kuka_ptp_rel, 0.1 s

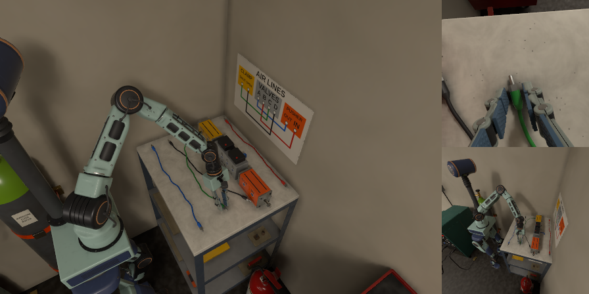R joints -46 53 -52 111 40 35 51, 503 -35 885, 6 -29 -95, -97 -22 0, 24. Torso joints 401. Base. Camera 132 -599 1947, 37 59 -72, 86 -51 2

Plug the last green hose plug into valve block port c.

PTP_REL {A1 -0.49, A2 0.57, A3 -0.74, A4 -0.14, A5 0.80, A6 0.61, A7 -0.06}
